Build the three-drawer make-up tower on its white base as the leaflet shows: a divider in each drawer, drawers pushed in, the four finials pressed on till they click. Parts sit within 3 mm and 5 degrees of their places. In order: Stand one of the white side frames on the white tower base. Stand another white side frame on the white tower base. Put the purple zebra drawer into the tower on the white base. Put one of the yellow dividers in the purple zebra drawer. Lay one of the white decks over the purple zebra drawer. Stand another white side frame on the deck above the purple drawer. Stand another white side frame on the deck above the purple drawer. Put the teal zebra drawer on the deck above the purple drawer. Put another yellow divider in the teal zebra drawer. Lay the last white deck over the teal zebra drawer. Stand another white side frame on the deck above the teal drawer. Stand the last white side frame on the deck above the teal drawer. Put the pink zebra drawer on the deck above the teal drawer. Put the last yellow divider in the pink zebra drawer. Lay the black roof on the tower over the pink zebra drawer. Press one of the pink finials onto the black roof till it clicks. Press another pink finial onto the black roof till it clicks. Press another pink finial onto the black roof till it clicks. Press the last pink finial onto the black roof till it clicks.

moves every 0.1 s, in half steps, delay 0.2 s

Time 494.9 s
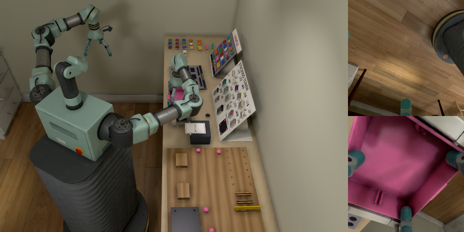C547 R512802566499600500401499486110t500436646i554532648m446532648e527753498 L395769624500600500588500453142t500582647i571459647m429459647e338721582

hold
hold
hold
hold
Ri543519479
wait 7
R501498498t500486497i528512489m472512489
Rt500507500i502500498m499499498
R499496497t500511500i495497498m505496498
R499494497t500511500i493495499m508495499
R499488497t500509500i490494500m510494500
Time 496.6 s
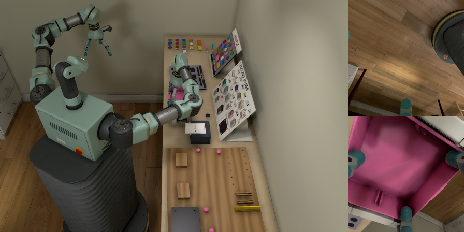C547 R513802567499600500401499486109t500437646i554531648m447531647e527753498 L395769624500600500588500453142t500582647i571459647m429459647e338721582

R499480497t500505500i489494500m511494500
R500464496t500504500i489494500m511494500
R501450491t500504500i490494500m510494500
R509438475500494500500t500507500i490494500m510494500
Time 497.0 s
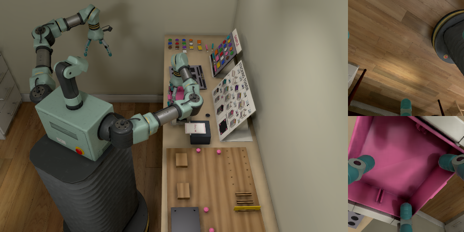C547 R513801567500600500401500486086t500449646i545526647m456525646e527752497 L395769624500600500588500452142t500582647i571459647m429459647e338721582

R520436456499488502500t500511500i490494500m510494500
R539446428499480502500t500512500i490494500m510494500
R550462404500476500500t500512500i490494500m510494500
R560482387500472500500t500512500i490494500m510494500e551494398
